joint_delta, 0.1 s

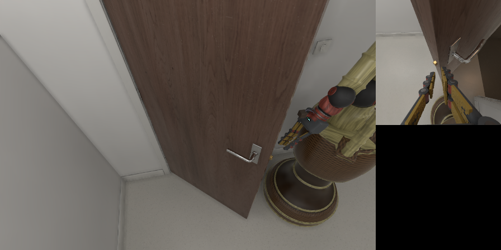R joints -71 -31 33 136 136 -13 63, 202 351 1066, 33 44 -84, 75 -66 -5, 16. Torso joints 235. Camera 162 959 1904, 44 -43 -79, -79 -60 -11

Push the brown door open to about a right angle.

R560465513487433483500500
